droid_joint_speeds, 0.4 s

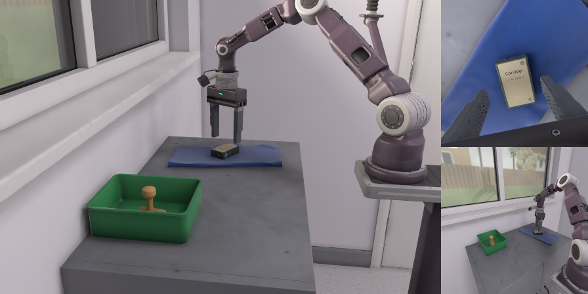R joints 45 47 36 84 -30 58 -61, 522 -245 71, 1 0 -100, 85 -53 1, 72. Camera 376 897 455, 13 -93 -34, -99 -14 0

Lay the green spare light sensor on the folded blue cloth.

[0.18, -0.42, 0.16, 0.38, 0.15, 0.03, 0.02, 0.34]
